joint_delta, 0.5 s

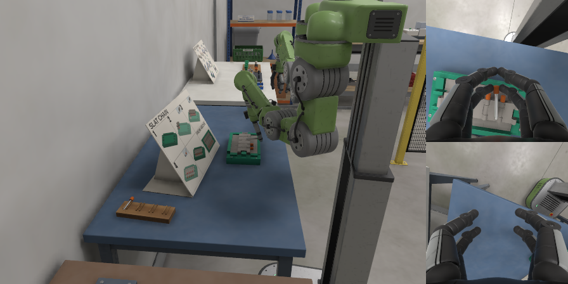R joints 76 14 75 26 116 153 -80, 206 -686 164, 0 0 -100, -51 86 0, 64, tips 18 -40 147, 18 40 147, -18 40 147, -18 -40 147. L joints -58 -3 72 40 138 151 109, 242 -218 90, -33 -8 -94, -27 96 1, 0, tips 18 7 146, 18 -6 146, -18 -13 147, -18 11 147. Torso joints 728. Base. Camera 149 1077 672, 22 -88 -43, -97 -23 -2

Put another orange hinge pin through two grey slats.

R500497505498498503498501t500500500i500500500m500500500r500500500 L449650326464582405520500t500497499i500503499m500506498r500494498 B500500500
